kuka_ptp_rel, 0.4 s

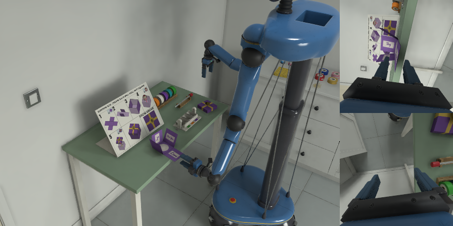R joints 7 24 85 0 -110 -7, 571 -277 142, 0 0 -100, 0 100 0, 94. L joints 90 11 34 82 -96 -45, 300 487 5, 99 -17 -3, -3 1 -100, 40. Torso joints 743. Base. Camera -446 1758 1356, 45 -68 -57, -83 -56 1

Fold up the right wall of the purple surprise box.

R: PTP_REL {A1 0.14, A2 -0.04, A3 0.05, A4 0.07, A5 0.00, A6 -0.12}
L: PTP_REL {A1 -4.57, A2 1.16, A3 -3.83, A4 4.06, A5 2.49, A6 -2.58}
L: GRIP(16.4)
